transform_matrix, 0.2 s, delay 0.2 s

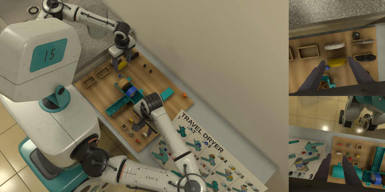R 304 -224 157, 0 0 -100, 1 100 0, 34. L 494 138 52, 0 0 -100, 100 -2 0, 72. Base. Camera -56 -466 1279, 37 29 -89, 72 -69 7
right matrix: -1.000 0.007 0.004 0.304 0.007 1.000 0.003 -0.224 -0.004 0.003 -1.000 0.157; gripper: 0.034
left matrix: 0.017 1.000 0.000 0.494 1.000 -0.017 -0.002 0.138 -0.002 0.000 -1.000 0.052; gripper: 0.072
base: 0.000 0.000 0.000

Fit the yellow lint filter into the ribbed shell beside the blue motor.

left matrix: 0.017 1.000 0.000 0.494 1.000 -0.017 -0.003 0.138 -0.003 0.000 -1.000 0.053; gripper: 0.047
